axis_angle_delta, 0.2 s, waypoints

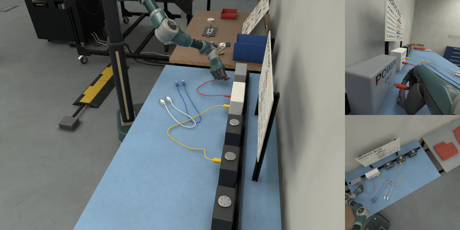R 486 -534 32, 37 -53 -76, -46 -82 35, 1, tips 17 34 106, 18 55 110, 6 45 63, -10 43 57, -22 42 51. Base. Camera -46 -1758 845, 14 77 -63, 98 -20 -3

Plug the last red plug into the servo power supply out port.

position: 0.7 -0.4 0.0; rotation: -0.33 -0.63 -0.71 2.2; gripper: 0.0; thumb: 0.1 0.4 -0.2; index: 0.1 -0.8 -0.4; middle: 0.0 0.0 0.0; ring: 0.0 0.0 0.0; little: 0.1 -0.1 0.0
base: 0.0 0.0 0.0
